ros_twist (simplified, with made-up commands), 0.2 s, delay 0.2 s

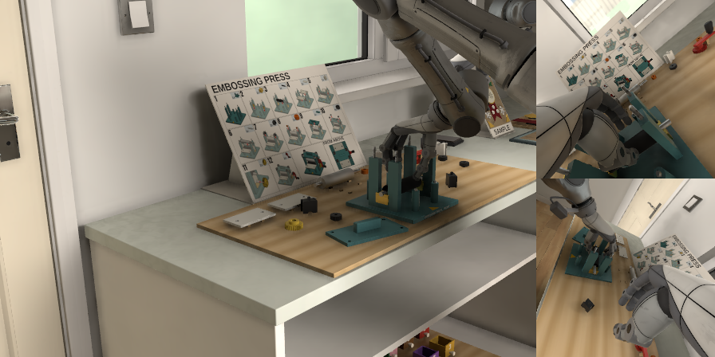R 566 -262 956, 0 0 -100, 50 86 0, 30, tips 15 27 134, 25 74 135, 7 74 135, -11 75 131. L 557 -8 849, 18 4 -98, -98 2 -18, 40, tips 14 -23 134, 25 -78 135, 7 -79 136, -12 -79 131. Base. Camera -283 1229 1281, 69 -67 -29, -70 -71 -3

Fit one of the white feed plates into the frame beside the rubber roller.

right_twist: {linear: {x: 0.000, y: 0.000, z: 0.000}, angular: {x: 0.00, y: 0.00, z: 0.00}}
right_gripper: {position: 0.030}
right_thumb: {thumb_x: 0.000, thumb_y: 0.000, thumb_z: 0.000}
right_index: {index_x: 0.000, index_y: 0.000, index_z: 0.000}
right_middle: {middle_x: 0.000, middle_y: 0.000, middle_z: 0.000}
right_ring: {ring_x: 0.000, ring_y: 0.000, ring_z: 0.000}
left_twist: {linear: {x: 0.045, y: 0.093, z: 0.149}, angular: {x: -0.01, y: 0.04, z: 0.00}}
left_gripper: {position: 0.046}
left_thumb: {thumb_x: -0.005, thumb_y: 0.024, thumb_z: 0.000}
left_index: {index_x: 0.000, index_y: -0.026, index_z: 0.000}
left_middle: {middle_x: 0.000, middle_y: -0.019, middle_z: -0.005}
left_ring: {ring_x: 0.000, ring_y: -0.025, ring_z: 0.000}
cmd_vel: {linear: {x: 0.000, y: 0.000}, angular: {z: 0.00}}
